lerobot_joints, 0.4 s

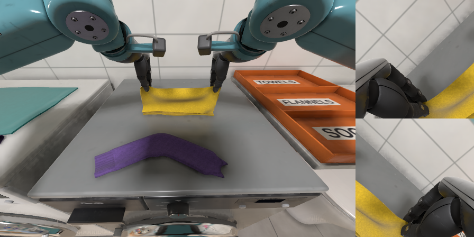R joints 132 33 -75 112 65 -98 75, 610 -109 110, 21 0 -98, 98 -2 21, 0, tips 15 35 125, 21 51 126, 5 49 126. L joints 132 31 -76 110 64 -95 73, 619 94 106, 21 0 -98, -98 2 -21, 0, tips 17 -37 125, 22 -52 126, 8 -51 125. Torso joints 55. Base. Head 0 40. Camera 283 0 258, 76 0 -65, 0 -100 0
{"right_j1.pos": 132.3, "right_j2.pos": 33.1, "right_j3.pos": -75.0, "right_j4.pos": 112.1, "right_j5.pos": 65.2, "right_j6.pos": -97.5, "right_j7.pos": 74.9, "right_grip.pos": 0, "right_thumb_x.pos": 15.3, "right_thumb_y.pos": 35.2, "right_thumb_z.pos": 124.6, "right_index_x.pos": 20.8, "right_index_y.pos": 51.1, "right_index_z.pos": 125.8, "right_middle_x.pos": 4.8, "right_middle_y.pos": 48.8, "right_middle_z.pos": 126.4, "left_j1.pos": 132.1, "left_j2.pos": 31.0, "left_j3.pos": -76.3, "left_j4.pos": 109.7, "left_j5.pos": 64.4, "left_j6.pos": -94.9, "left_j7.pos": 73.5, "left_grip.pos": 0, "left_thumb_x.pos": 17.1, "left_thumb_y.pos": -37.4, "left_thumb_z.pos": 125.2, "left_index_x.pos": 21.8, "left_index_y.pos": -51.8, "left_index_z.pos": 126.1, "left_middle_x.pos": 7.8, "left_middle_y.pos": -51.0, "left_middle_z.pos": 124.9, "t1.pos": 54.7, "forward.pos": 0.0, "left.pos": 0.0, "turn_left.pos": 0.0, "pan.pos": 0.0, "tilt.pos": 40.2}

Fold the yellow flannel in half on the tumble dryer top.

{"right_j1.pos": 132.0, "right_j2.pos": 33.1, "right_j3.pos": -75.2, "right_j4.pos": 112.1, "right_j5.pos": 64.9, "right_j6.pos": -97.3, "right_j7.pos": 74.9, "right_grip.pos": 0, "right_thumb_x.pos": 19.1, "right_thumb_y.pos": 70.5, "right_thumb_z.pos": 107.3, "right_index_x.pos": 18.8, "right_index_y.pos": 26.9, "right_index_z.pos": 113.4, "right_middle_x.pos": 5.0, "right_middle_y.pos": 35.2, "right_middle_z.pos": 118.2, "left_j1.pos": 131.9, "left_j2.pos": 31.1, "left_j3.pos": -76.4, "left_j4.pos": 109.6, "left_j5.pos": 64.1, "left_j6.pos": -94.7, "left_j7.pos": 73.4, "left_grip.pos": 0, "left_thumb_x.pos": 19.5, "left_thumb_y.pos": -73.1, "left_thumb_z.pos": 107.4, "left_index_x.pos": 18.8, "left_index_y.pos": -26.6, "left_index_z.pos": 113.7, "left_middle_x.pos": 4.8, "left_middle_y.pos": -40.6, "left_middle_z.pos": 119.1, "t1.pos": 54.7, "forward.pos": 0.0, "left.pos": 0.1, "turn_left.pos": 0.0, "pan.pos": 0.1, "tilt.pos": 40.1}
